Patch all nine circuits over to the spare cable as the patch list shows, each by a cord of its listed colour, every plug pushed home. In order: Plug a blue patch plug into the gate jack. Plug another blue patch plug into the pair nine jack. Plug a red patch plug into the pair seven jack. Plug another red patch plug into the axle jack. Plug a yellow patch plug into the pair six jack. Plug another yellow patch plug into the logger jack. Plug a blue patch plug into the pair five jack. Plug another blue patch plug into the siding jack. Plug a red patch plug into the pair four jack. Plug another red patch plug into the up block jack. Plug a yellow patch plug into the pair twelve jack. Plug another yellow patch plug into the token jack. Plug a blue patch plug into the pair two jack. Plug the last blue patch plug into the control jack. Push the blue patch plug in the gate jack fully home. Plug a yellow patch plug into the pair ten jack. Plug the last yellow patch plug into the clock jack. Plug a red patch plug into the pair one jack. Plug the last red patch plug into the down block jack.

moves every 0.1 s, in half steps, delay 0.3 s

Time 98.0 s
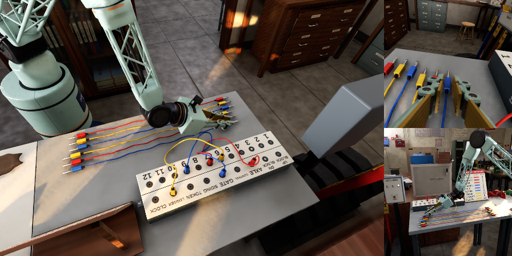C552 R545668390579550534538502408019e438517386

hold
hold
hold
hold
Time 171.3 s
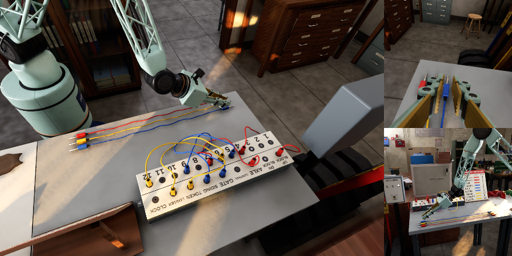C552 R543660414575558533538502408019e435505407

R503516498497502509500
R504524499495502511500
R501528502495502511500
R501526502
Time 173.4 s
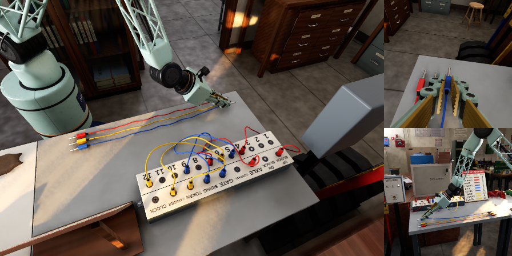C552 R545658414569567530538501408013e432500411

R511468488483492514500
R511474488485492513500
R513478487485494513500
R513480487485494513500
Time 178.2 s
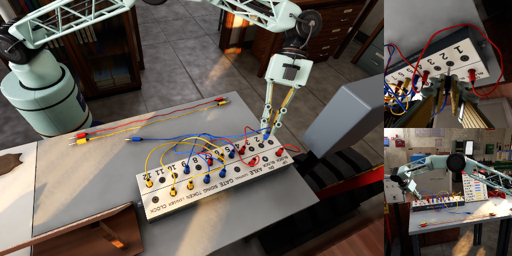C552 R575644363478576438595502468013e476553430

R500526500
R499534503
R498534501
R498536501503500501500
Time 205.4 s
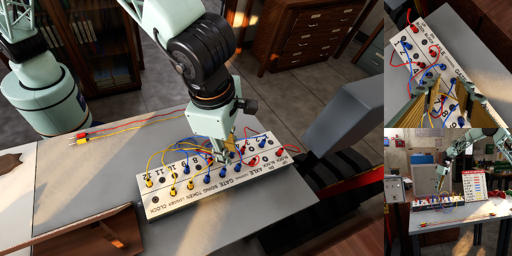C552 R532628325526596503456515412032e420500388

R503516498504528527500
R503522498503526525500
R503544501501516516500
R501566502501508509500
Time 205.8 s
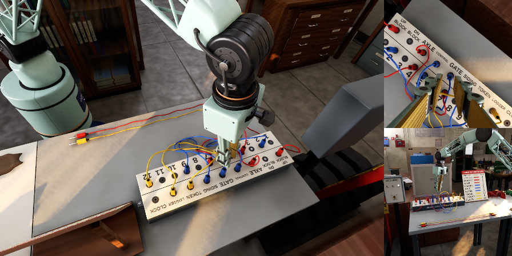C552 R533631324509600502436508423027e431510386

R500572500
R502566499
R500548500
R498534501
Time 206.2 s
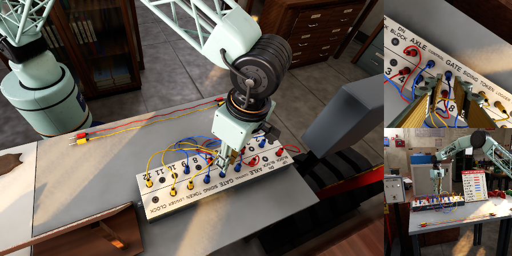C552 R533642324501600503429503429027e438519384

R498518501
hold
hold
R500498500500500500473
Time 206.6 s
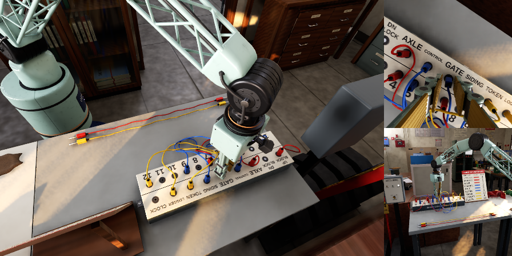C552 R533650324501600503430503429027e440521383

hold
hold
hold
hold
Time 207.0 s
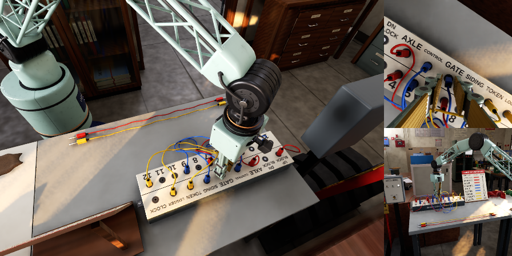C552 R533650324501600503430503429017e439521383

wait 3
R502506499
R502514499
R502520499
R502526499
R502524499
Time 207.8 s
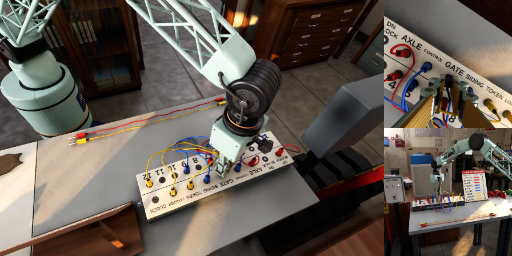C552 R533650324501600503430503429013e440521382

hold
R502508499
R502500499
R502498499
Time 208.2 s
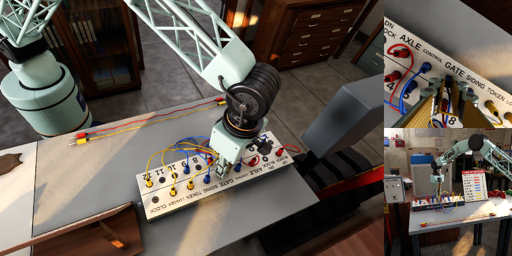C552 R533652324501600503430503429013e440522382

hold
hold
R502498499499500498514
R502498499499500498506
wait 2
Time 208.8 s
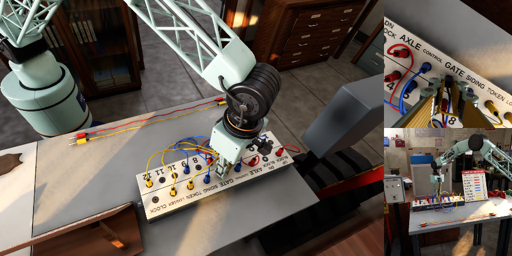C552 R533652324501600503430503429014e440522382

R500494500
R499482498
R500464500
R498448501
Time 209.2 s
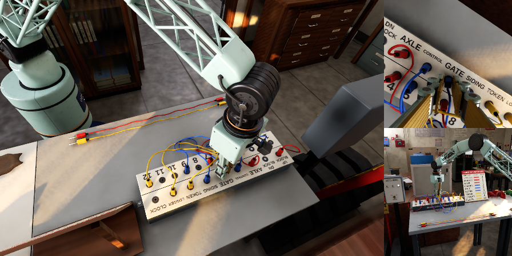C552 R533651324501600503430503429019e440521383

R497434509
R490424521500498500500
R486424543499492496500
R483438567498482487500
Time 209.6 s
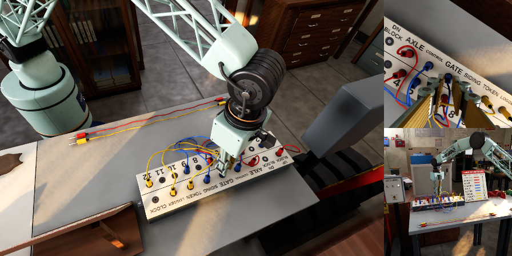C552 R533641325502600502430503429019e437517384

R486462585496476481500
R489482587497474478500
R494492587496472476500
R498498586499470477500
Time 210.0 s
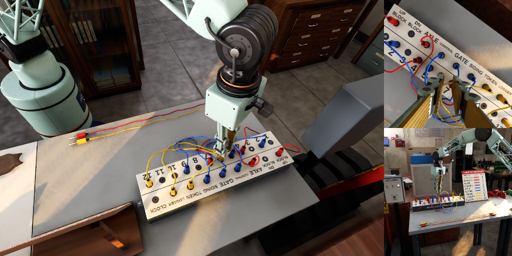C552 R530629337510599501438507422019e426501395

R502502591499470477500
R504510587499472477500
R504512587497472475500
R506512583497470475500
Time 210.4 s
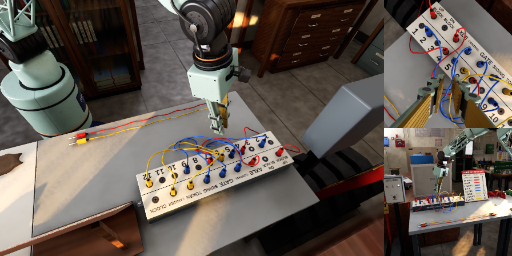C552 R530628356527596501458513410019e415489406

R508516575499472477500
R509518566501474480500
R510518561502476482500
R508516555500478483500
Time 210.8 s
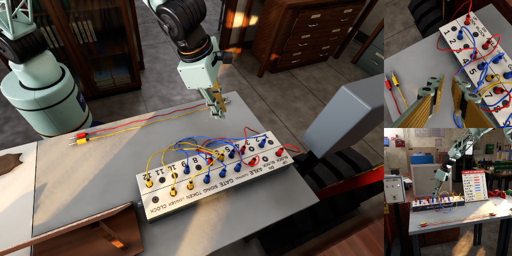C552 R531631374543590504480514403019e409483413

R509518552500480483500
R508518548500482483500
R509522545500482486500
R509522545500480486500
